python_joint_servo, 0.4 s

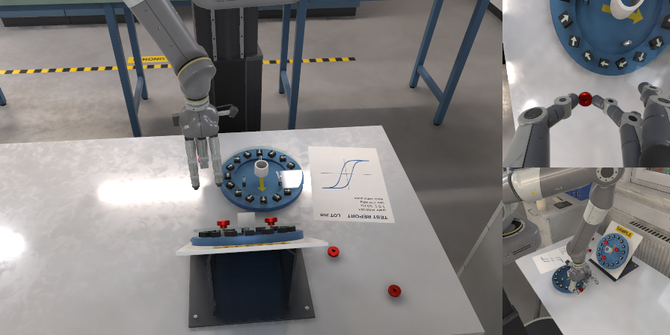R joints 49 68 15 135 41 -30 -66, 293 -133 815, 0 0 -100, 100 0 0, 22, tips 0 -25 175, 30 98 175, 0 20 178, -30 96 176. Torso joints 962. Base. Camera 1176 -184 1600, -71 15 -69, 20 98 1
arm.servo_j([0.854, 1.180, 0.259, 2.355, 0.711, -0.515, -1.157])
arm.gripper.move(0.022)
arm.move_thumb(0.000, -0.025, 0.175)
arm.move_index(0.030, 0.098, 0.175)
arm.move_middle(0.000, 0.020, 0.178)
arm.move_ring(-0.030, 0.096, 0.176)
torso.move(0.962)
base.move(0.000, 0.000, 0.000)

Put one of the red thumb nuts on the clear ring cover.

arm.servo_j([0.724, 1.126, 0.246, 2.377, 0.696, -0.474, -1.293])
arm.gripper.move(0.007)
arm.move_thumb(0.000, -0.019, 0.174)
arm.move_index(0.030, 0.096, 0.176)
arm.move_middle(0.000, 0.010, 0.174)
arm.move_ring(-0.030, 0.094, 0.177)
torso.move(0.959)
